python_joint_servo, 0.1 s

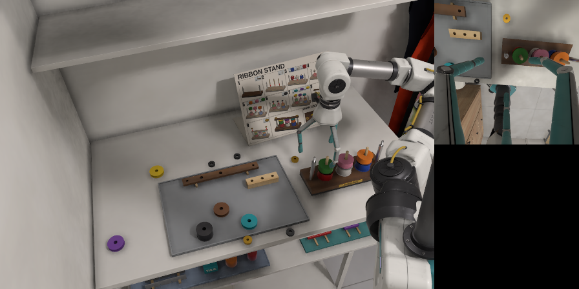R joints 75 115 -47 129 -69 101 14, 249 -417 201, 0 0 -100, -99 -10 0, 116, tips 0 -65 200, 56 32 200, -56 32 200. Torso joints 253. Base. Camera 266 524 1133, 25 -67 -70, -96 -28 -7
arm.servo_j([1.311, 2.010, -0.823, 2.254, -1.200, 1.770, 0.240])
arm.gripper.move(0.116)
arm.move_thumb(0.000, -0.065, 0.200)
arm.move_index(0.056, 0.032, 0.200)
arm.move_middle(-0.056, 0.032, 0.200)
torso.move(0.253)
base.move(0.000, 0.000, 0.000)

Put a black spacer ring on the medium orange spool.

arm.servo_j([1.309, 2.009, -0.819, 2.252, -1.196, 1.771, 0.241])
arm.gripper.move(0.096)
arm.move_thumb(0.000, -0.054, 0.200)
arm.move_index(0.046, 0.026, 0.200)
arm.move_middle(-0.046, 0.026, 0.200)
